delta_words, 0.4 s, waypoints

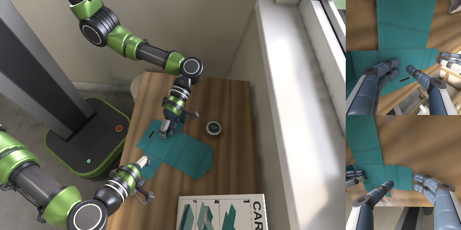R -94 607 121, 20 91 36, -44 41 -80, 41, tips 0 -29 145, 12 30 147, -12 29 146. L -22 613 259, -25 85 -46, -41 -52 -75, 11, tips 0 15 145, 12 -14 146, -12 -13 147. Base. Camera 1380, 0 88 48, 100 0 0

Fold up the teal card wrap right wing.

R left 1 down 8 near 1 tipaway 0 close 1t500501500i500499500m500499500 L left 1 down 7 tipaway 0 open 1t500500500i500499500m500500500 B500500500
